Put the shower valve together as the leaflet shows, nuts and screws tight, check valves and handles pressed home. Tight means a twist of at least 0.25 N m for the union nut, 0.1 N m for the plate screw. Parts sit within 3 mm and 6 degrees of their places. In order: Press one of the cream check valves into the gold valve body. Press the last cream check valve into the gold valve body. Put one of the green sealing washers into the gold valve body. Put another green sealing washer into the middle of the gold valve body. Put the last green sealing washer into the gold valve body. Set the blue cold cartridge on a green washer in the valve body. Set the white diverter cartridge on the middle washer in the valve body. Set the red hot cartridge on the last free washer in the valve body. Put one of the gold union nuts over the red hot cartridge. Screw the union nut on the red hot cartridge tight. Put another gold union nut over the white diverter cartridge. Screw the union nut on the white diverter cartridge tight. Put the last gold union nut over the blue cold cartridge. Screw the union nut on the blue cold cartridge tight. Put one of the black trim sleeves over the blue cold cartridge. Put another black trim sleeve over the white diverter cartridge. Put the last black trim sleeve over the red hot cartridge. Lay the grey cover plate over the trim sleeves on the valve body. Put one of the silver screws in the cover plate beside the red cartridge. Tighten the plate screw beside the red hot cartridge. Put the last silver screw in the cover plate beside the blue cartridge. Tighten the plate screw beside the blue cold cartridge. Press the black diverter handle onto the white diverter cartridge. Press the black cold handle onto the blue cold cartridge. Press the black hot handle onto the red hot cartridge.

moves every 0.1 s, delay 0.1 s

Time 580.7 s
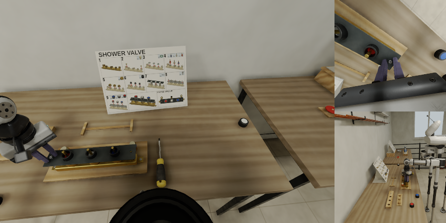C547 R401617307499600501443500418017e415564218 E494547

R500500500500467500500
R500500500500467500500
R500500500500467500500
R500500500500467500500
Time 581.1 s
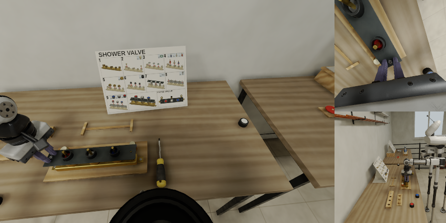C547 R401617307498600500486500401017e415562218 E494547

R500500499500466500500
R500500499501466500500
R500500500501467500500
R500500500500467500500
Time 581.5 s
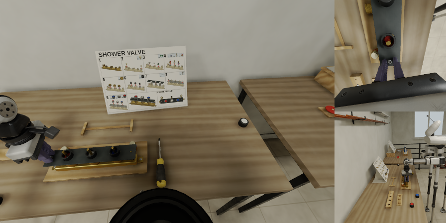C547 R401617307499600499532500405017e415559218 E494547

R500500501500467500500
R500500500500467500500
R500500500500467500500
R500499500500467500500
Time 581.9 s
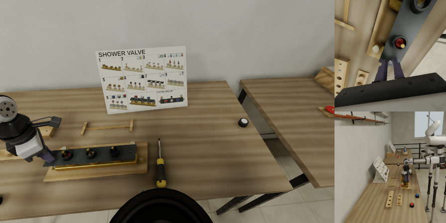C547 R401617307499600499571500430017e416556218 E494547

R500500500500473500500
R500500500500485500500
hold
hold
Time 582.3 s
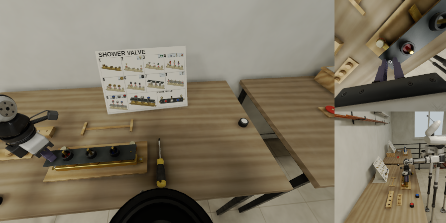C547 R400617307499600499591500459017e416554219 E494547

hold
R500500499
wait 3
R500500500500500500483
hold
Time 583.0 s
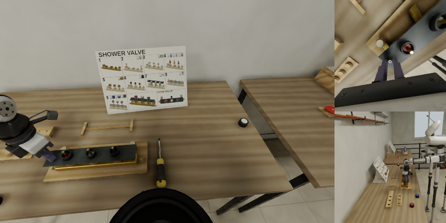C547 R400617307499600499591500459017e416554219 E494547

hold
hold
hold
hold
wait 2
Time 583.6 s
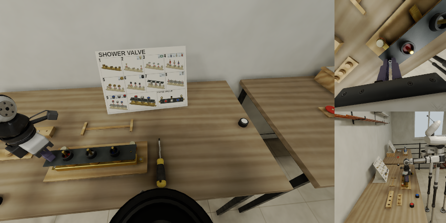C547 R400617307499600499591500459009e416554219 E494547

hold
hold
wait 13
R500500500500507500500
R500500500500521500500
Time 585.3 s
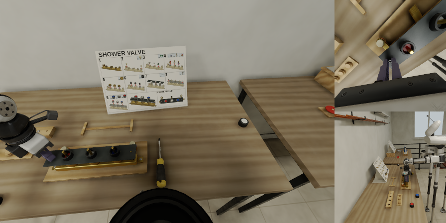C547 R400617307499600499591500459009e416554219 E494547

R500500500500534500500
R500500500500539500500
R500500500500540500500
R500500500500540500500
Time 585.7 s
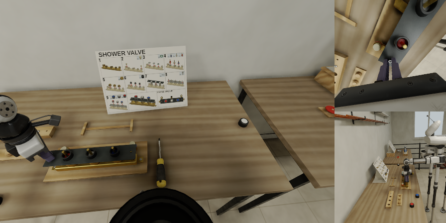C547 R400617307499600499569500427009e416556218 E494547

R500500500500540500500
R500500501500540500500
R500500501500540500500
R501500500500540500500
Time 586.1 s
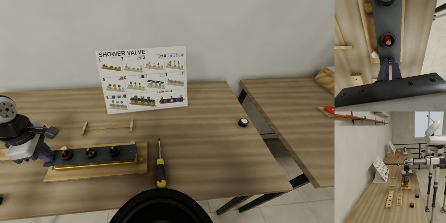C547 R400617307498600500527500404009e415560218 E494547

R500500500500540500500
R500500500499540500500
R501500500499540500500
R500500500500540500500
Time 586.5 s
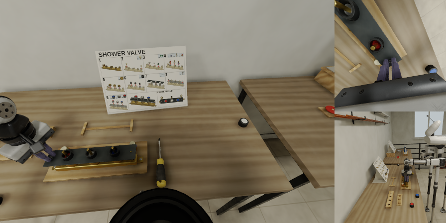C547 R400617307498600501471500404009e415563218 E494547

R500500500500540500500
R500500500500533500500
R500500500500518500500
hold
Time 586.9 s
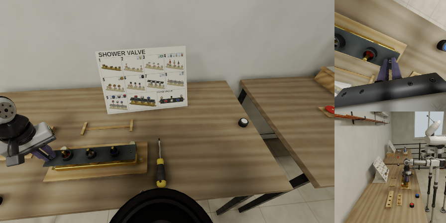C547 R401617307499600501422500437009e414566218 E494547

hold
R500500500500500500514
R500500500500500500508
hold
hold
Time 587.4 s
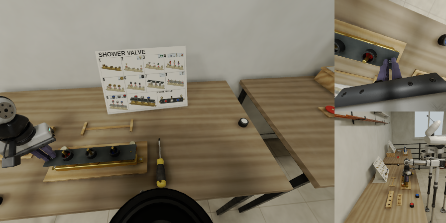C547 R401617308499600501419500441009e414566218 E494547

hold
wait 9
R500500500500494500500
R500500500500482500500
R500500500500472500500
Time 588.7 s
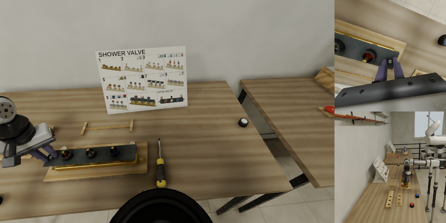C547 R401617308499600501420500441017e414566218 E494547

R500500500500467500500
R500500499500467500500
R500500499500467500500
R500500500500467500500
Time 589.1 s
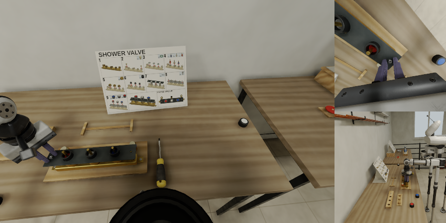C547 R401617308499600501448500415017e415563218 E494547

R500500500500466500500
R501500500500467500500
R501500500500473500500
R500500500500485500500
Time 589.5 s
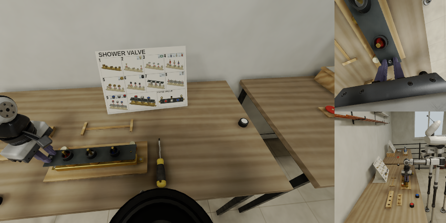C547 R401617307498600500492500400017e415561218 E494547

hold
hold
hold
hold
hold
